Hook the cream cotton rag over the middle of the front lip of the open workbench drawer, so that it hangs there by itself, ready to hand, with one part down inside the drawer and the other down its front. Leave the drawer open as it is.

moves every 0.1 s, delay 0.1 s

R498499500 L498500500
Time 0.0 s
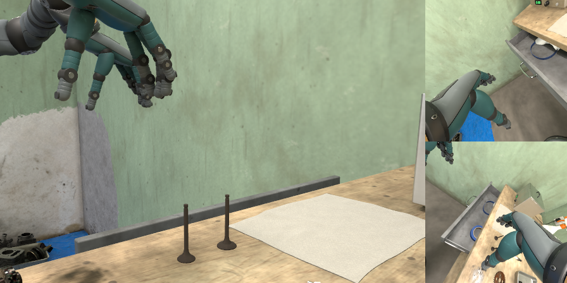C510 R467506380499600501581500559096t515488623i521606624m504606625r487607622l472604602e416479311 L454518452497600498420496440096t515512623i521394624m504394625r487393622l472396602e395485493

R504500503500501500500t500503501i500498501m500499500r500499500l500499501 L498500501
R512500507500502500500t500508502i500496501m500498500r500496500l500497502 L496500503e497495502
R523501513500504500500t500504501m500495500r500496500 L494500506e494493505
R532502517500506499500t500509502i500495501m500495500r500494500l500495502 L492499509e492494507
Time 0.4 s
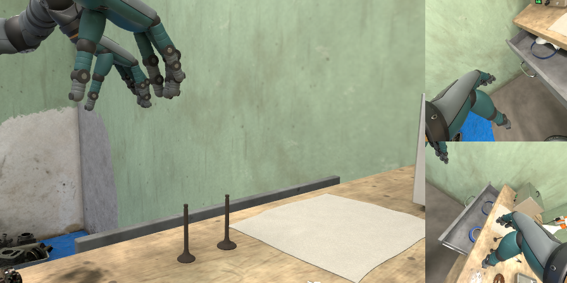C510 R472506382499600501582500557095t515493625i521602625m504605625r488604622l472602603e420479312 L453518453496600498420496440096t515512623i521394624m504394625r487393622l472396602e394484493

R536503519500507499500t500501500i500497500m500498500r500498500l500499501 L491499511e491498509
R535504519500507499500t500501500r500496500l500498501 L490499511e490500510
R534505518500507499500t500507501i500496501m500497500r500495500l500497502 L489499512
R538507520500508499500t500501499i500497500m500495500r500496500l500501500 L487498514
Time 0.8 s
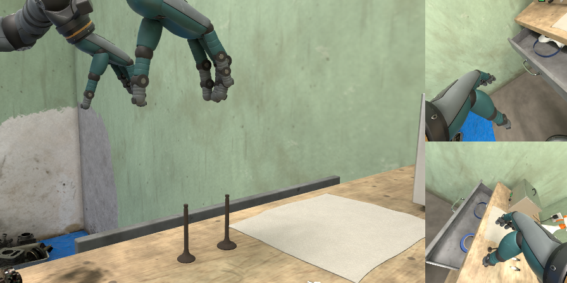C510 R490508392499600501588500547086t515498625i521598626m504601625r488597622l472598606e446493325 L449518459497600498420496440096t515512623i521394624m504394625r487393622l472396602e389483499

R542509523500510500500t500503499i500494500m500493500r500495500l501498501 L485498517
R543512524499511499500t500505499i500493499m500495500r500495500l501496502 L484499519
R543514523499511498500t500504500i500496500m500494500r500494500l500494503 L483499519
R543516521500511498500t500504500i500496500m500490500r500495500l500490503 L483499519
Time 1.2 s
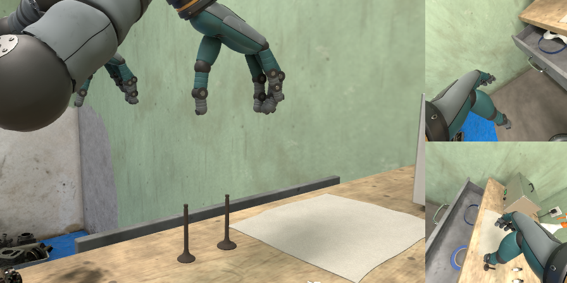C510 R510514402499600501595501532072t515504625i521590626m504593625r488591622l472594607e460505345 L443518467497600497420496440096t515512623i521394624m504394625r487393622l472396602e381484505

R543518521500511499500t500506500i500493500m500493500r500494500l500495502e514504537 L483499519
R542519521499512499500t500510500i500490500m500491500r500495500l500496500e512500538 L484499519
R542519520499513498500t500510500i500490500m500495500r500494500l500498499 L485499518
R539525520500513498500t500503500i500495500m500495500r500495500l500493499 L485499517
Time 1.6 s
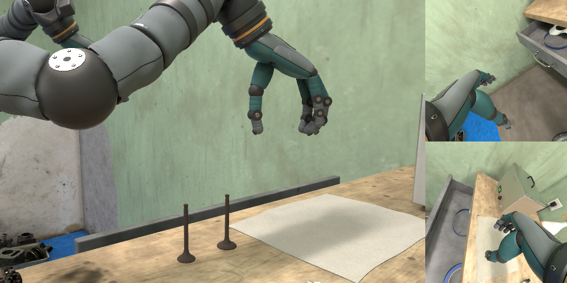C510 R527522410498600501599502517055t515511625i521581626m504583625r488585622l473585610e464506357 L437517474497600498420496440096t515512623i521394624m504394625r487393622l472396602e374485509

R536531519500513498500t500503500i500495500m500495500r500495500l500496500 L486499516
R530534515500512497500t500503500m500495500r500495500l500496500 L488499513
R524534511500510497500i500497500m500495500r500495500l500496500 L490499510
R518527507500508498500t500504500r500496500 L492499507
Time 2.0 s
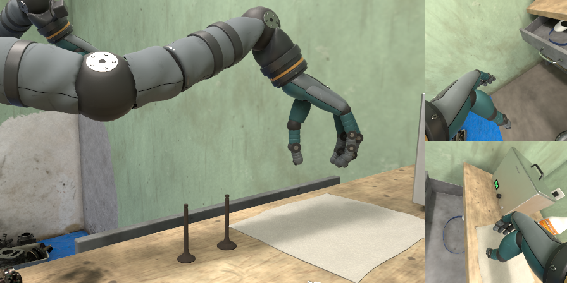C510 R543537418499600501600501498045t515516625i521575626m504577625r488578622l473579609e466506375 L432517481497600498420496440096t515512623i521394624m504394625r487393622l472396602e366486512

R513518505500506498500i500497500m500499500r500497500 L494499505
R506508502500503498500t500501500i500500499m500499500
R501500500t500501500i500501500
hold
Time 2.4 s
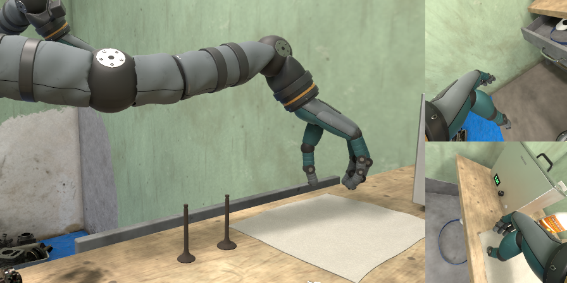C510 R548544420500600501600500491040t515519625i521574625m504574625r488575622l473577609e466504385 L430517483497600498420496441096t515512623i521394624m504394625r487393622l472396602e363487513

hold
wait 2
R497499499
R495498499 L498500500
Le499498500
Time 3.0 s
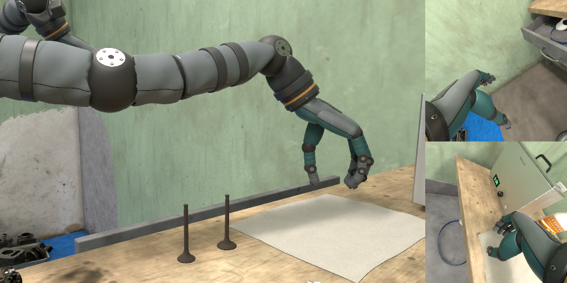C510 R548544420500600501600500491040t515519625i521575626m504574625r488575622l473577609e466504385 L430517482496600498420496440096t515512623i521394624m504394625r487393622l472396602e363487513

hold
R497499499 L498499500
R497499499
R497500499
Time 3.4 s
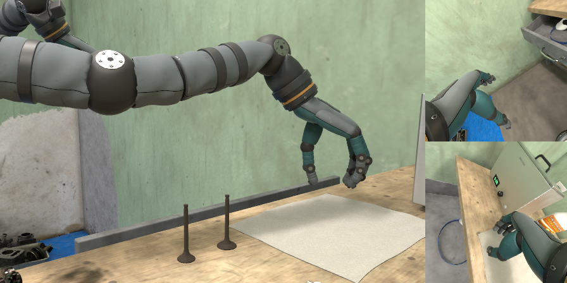C510 R548544420500600501600500491040t515519625i521575626m504574625r488575622l473577609e466505384 L430517482496600497420496440096t515512623i521394624m504394625r487393622l472396602e362486513

R497508499
R497515499
R497516499
R497513499
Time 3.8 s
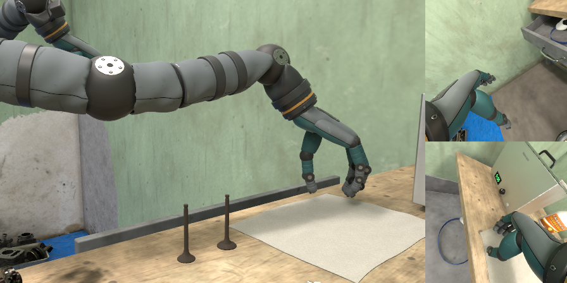C510 R547548420500600501600500491040t515519625i521575626m504574625r488575622l473577609e466507384 L430517482496600498420496440096t515512623i521394624m504394625r487393622l472396602e362486513

R497508499
R497507499t500504500i500497500m500497500r500497500l500498500
R498506499t500506500i500494500m500495500r500495500l500495500
R498505499m500495500r500495500
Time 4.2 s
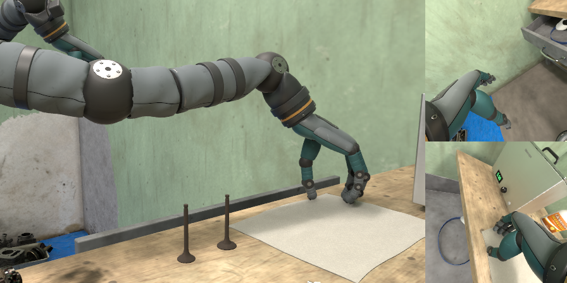C510 R547550420501600502600499491038t515520625i521573626m504572625r488573622l473575609e465508384 L430517483497600498420496440096t515512623i521394624m504394625r487393622l472396602e362486513

R498504499t500506500i500494500m500495500r500495500l500495500
Rt501506500i500494500m500495500r500495500l500495500
R498503498t501506500i500494500m500495500r500495500l500495500
Rt501507500i500494500m500495500r500495500l500495500
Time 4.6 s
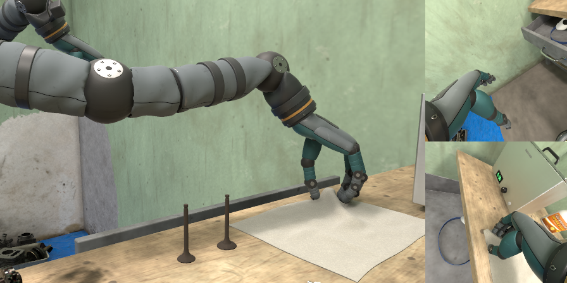C510 R547550420501600501600499491024t515526625i521565626m504565625r488565622l473568609e465508384 L430517483496600497420496440096t515512623i521394624m504394625r487393622l472396602e362486513

R497502498t500507500i500493500m500495500r500495500l500495500
Rt500506500i500493500m500495500r500495500l500495500
Rt500507500i500493500m500495500r500495500l500495500
Rt500507499i500493499m500495500r500495500l500495500
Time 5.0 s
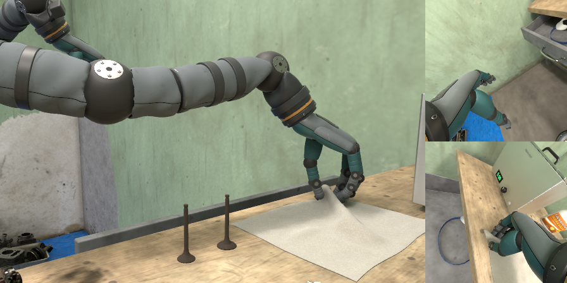C510 R547550420501600501600499491010t515533625i521557626m504558625r488559622l472561609e465508384 L430517483496600498420496440096t515512623i521394624m504394625r487393622l472396602e362486513

Rt500507499i500493499m500495500r500495500l500495500
Rt500506499i500494499m500495499r500495500l500495500
Rt500505500i500495500m500495500r500495500l500495500
R498500499t500506500i500495499m500495500r500494500l500495500
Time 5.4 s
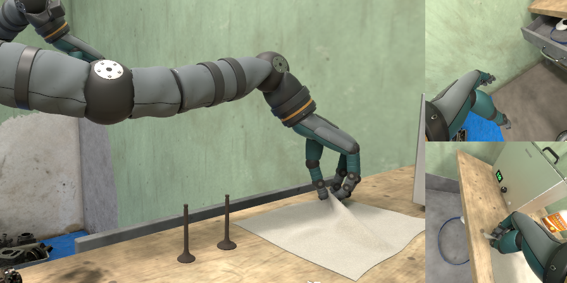C510 R547550420501600501600500491000t515538625i521552626m504553625r488553622l472555609e465508384 L430517483497600498420496440096t515512623i521394624m504394625r487393622l472396602e362486513

R497495500t500501500m500495500r500494500l500494500
R496487501500501500500t501510497i499494498m500497498
R496475503t502524491i499487495m500494496
R495466504500500500500t504535484i498482492m501492495
